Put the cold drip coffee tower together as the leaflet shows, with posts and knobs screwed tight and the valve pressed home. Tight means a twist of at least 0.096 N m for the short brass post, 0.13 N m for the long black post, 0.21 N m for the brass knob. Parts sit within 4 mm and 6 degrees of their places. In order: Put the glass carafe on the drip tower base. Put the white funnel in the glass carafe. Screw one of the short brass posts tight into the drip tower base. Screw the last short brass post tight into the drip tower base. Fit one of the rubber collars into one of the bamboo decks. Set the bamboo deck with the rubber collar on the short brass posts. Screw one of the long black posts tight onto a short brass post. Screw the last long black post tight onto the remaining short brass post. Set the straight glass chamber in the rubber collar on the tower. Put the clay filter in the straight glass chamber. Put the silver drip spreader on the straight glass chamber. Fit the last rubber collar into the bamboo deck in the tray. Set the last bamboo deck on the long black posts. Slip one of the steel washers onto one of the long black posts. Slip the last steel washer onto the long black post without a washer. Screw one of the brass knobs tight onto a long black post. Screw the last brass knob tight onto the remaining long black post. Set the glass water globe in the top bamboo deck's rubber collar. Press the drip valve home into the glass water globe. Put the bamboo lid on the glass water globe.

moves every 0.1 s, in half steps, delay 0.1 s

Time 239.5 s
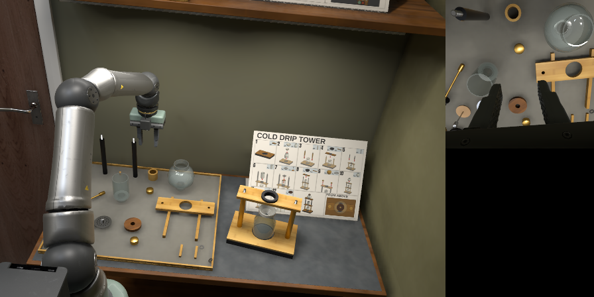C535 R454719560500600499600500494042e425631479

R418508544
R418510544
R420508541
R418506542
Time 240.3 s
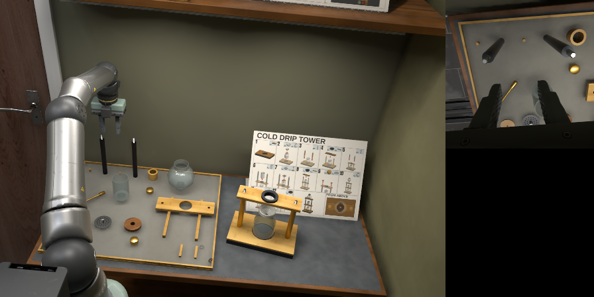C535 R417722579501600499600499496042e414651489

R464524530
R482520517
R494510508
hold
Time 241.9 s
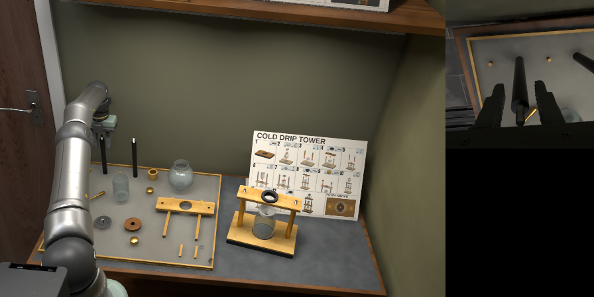C535 R409745586500600499600500496035e415674496

hold
hold
R500500500500500500465
hold
hold
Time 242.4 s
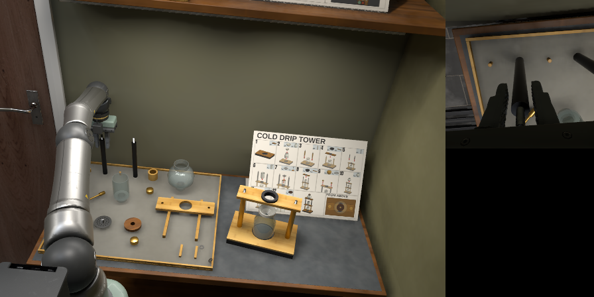C535 R409745586500600499600500496017e415674497

hold
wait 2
R500488500
R499474498
R501458496
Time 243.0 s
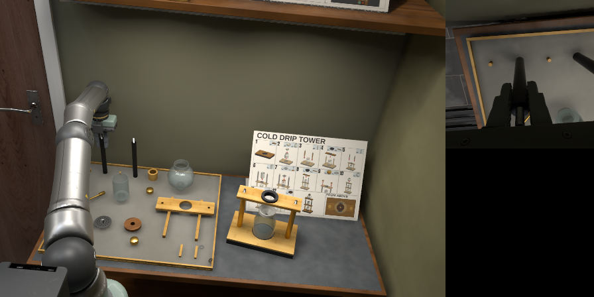C535 R409743586500600499600500496017e415674496

R504446491
R509434479
R514426465e477410467
R518422458
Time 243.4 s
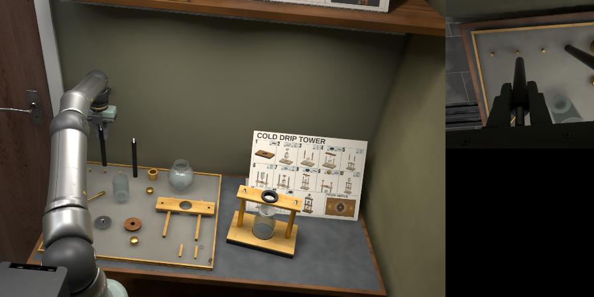C535 R410733584500600500600500496017e414663494

R517424454
R519424454
R519424456
R528434458500492500500
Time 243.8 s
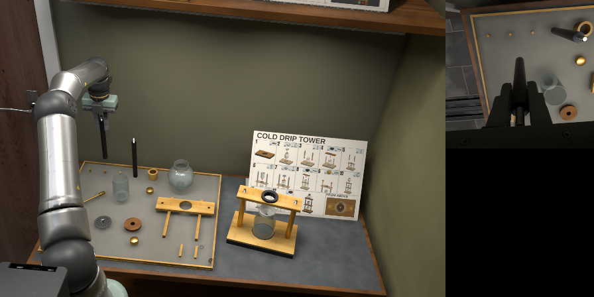C535 R414714573500600500600500496017e410643484

R541448460500484500500
R554462463498476501500
R566474466498468501500
R572480467500464500500
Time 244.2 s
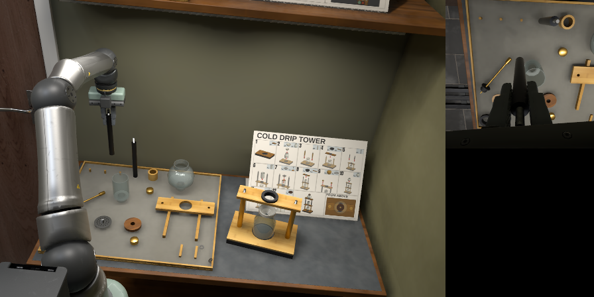C535 R424704564500600500599500511017e413630476

R572478467499464498500
R568478466499464498500e527470476
R570478467500464500500
R572478467500464500500
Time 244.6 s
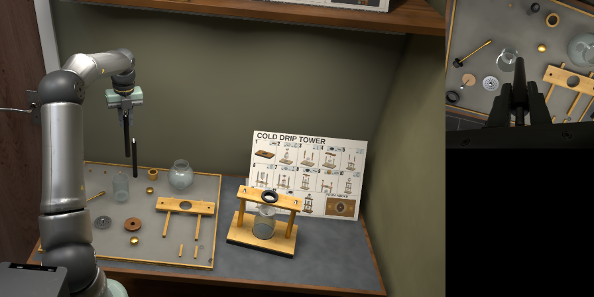C535 R439699557500600500593500538017e421622471

R572478467500464500500
R568478468500464500500
R570478467499464498500
R572478467500464500500
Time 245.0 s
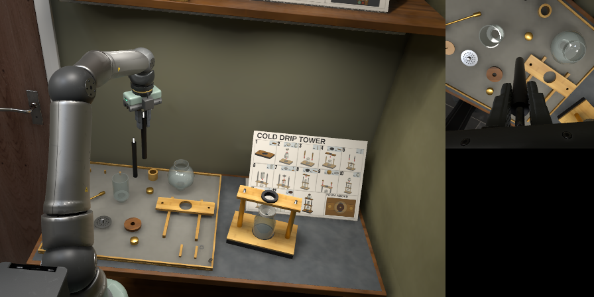C535 R455694549500600500578500562017e429616465

R570478467500464500500
R570478467498466501500
R572480467498464499500
R575486470500464500500e528492487
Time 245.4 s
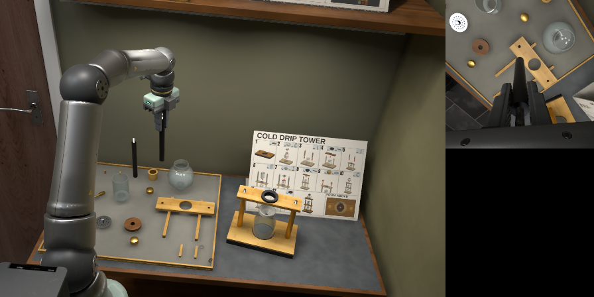C535 R469690543500600500562500579017e437612461

R575492470500464500500
R577498472500464500500
R578498474500464500500
R580498475500464500500
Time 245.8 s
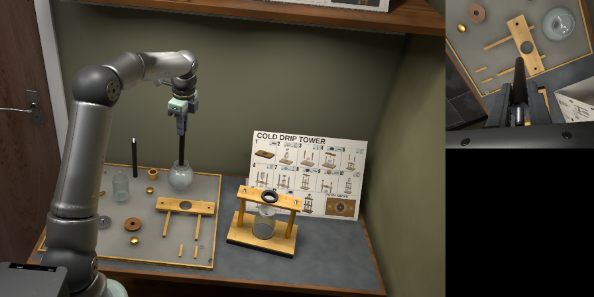C535 R488688535500600500534500594017e444611458

R578498476499464498500
R578498476499466498500
R578496476502466499500
R578498476502464499500
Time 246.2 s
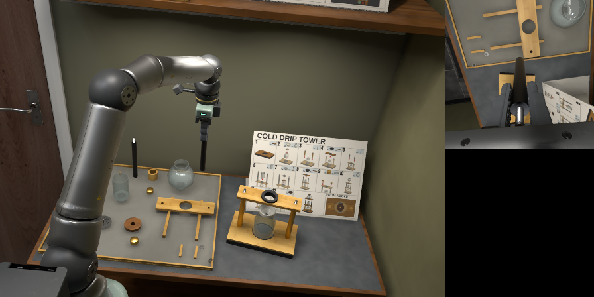C535 R505688530501600500507500600017e453612458

R578498476500464500500
R578498476500464500500
R580500475500464500500
R580502475500464500500e543524505
